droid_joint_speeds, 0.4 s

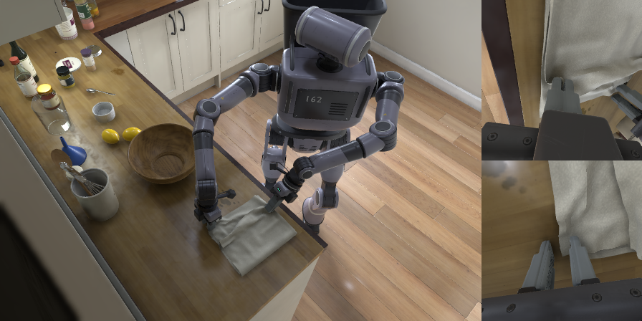R joints 96 41 -112 53 -76 78 -121, 571 -401 14, 1 -1 -100, 75 66 0, 24. L joints 94 -12 -107 62 -85 44 -66, 499 -185 32, 26 -47 -84, 55 -65 53, 3. Torso joints 387. Camera 1218 -273 1193, -62 -2 -78, -7 100 2

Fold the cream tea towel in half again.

[-0.01, -0.03, 0.01, -0.05, 0.01, 0.00, -0.01, 0.91, 0.00, 0.00, 0.00, 0.00, 0.00, 0.00, 0.00, 0.95, 0.000]
